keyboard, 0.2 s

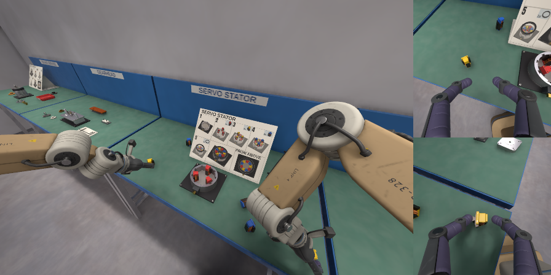R 330 542 128, 64 76 -7, -11 0 -99, 35, tips 0 -26 146, 0 26 147. L -269 460 413, 10 75 65, 99 0 -15, 38, tips 0 28 146, 0 -27 146. Base. Head -1 37. Camera 610, 0 60 80, 100 0 0

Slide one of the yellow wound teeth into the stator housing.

R> d4 f10
